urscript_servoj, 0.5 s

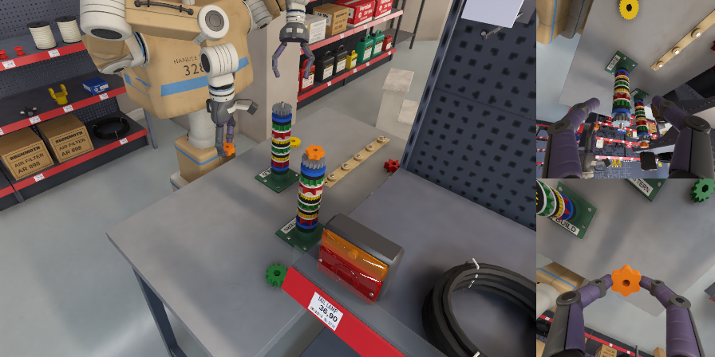R joints 127 19 -117 101 -70 32 -133, 389 -188 231, -1 0 -100, 53 -85 -1, 31, tips 0 -24 146, 0 24 146. L joints 134 47 -92 141 -64 19 55, 310 157 307, 29 -37 -88, 78 62 0, 74, tips 0 46 146, 0 -45 147. Torso joints 577. Base. Camera 987 -646 754, -53 55 -65, 71 70 1
servoj([2.2246, 0.3374, -2.0452, 1.7640, -1.2183, 0.5527, -2.3225]) # right
rq_move(191) # right
set_thumb([0.000, -0.024, 0.146]) # right
set_index([0.000, 0.024, 0.146]) # right
servoj([2.3328, 0.8124, -1.6128, 2.4625, -1.1107, 0.3383, 0.9661]) # left
rq_move(106) # left
set_thumb([0.000, 0.046, 0.146]) # left
set_index([0.000, -0.045, 0.147]) # left
set_torso([0.577])
set_base([0.000, 0.000, 0.0000])

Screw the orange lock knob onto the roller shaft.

servoj([2.3756, 0.1464, -2.0907, 1.5859, -1.1889, 0.7831, -2.6353]) # right
rq_move(221) # right
set_thumb([0.000, -0.010, 0.141]) # right
set_index([0.000, 0.003, 0.139]) # right
servoj([2.3302, 0.8132, -1.6139, 2.4649, -1.1097, 0.3347, 0.9664]) # left
set_torso([0.578])
